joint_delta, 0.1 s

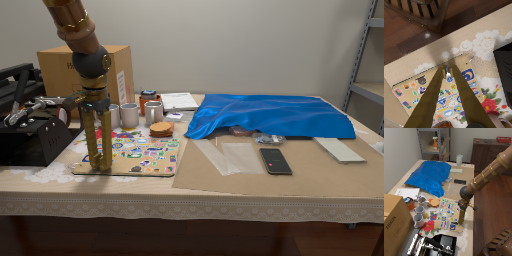R joints -37 23 127 9 30 2, 512 402 34, -3 7 -100, -47 88 7, 10. Camera 244 -287 462, 64 65 -41, 72 -70 1

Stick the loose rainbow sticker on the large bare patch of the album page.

R473508495385507627510
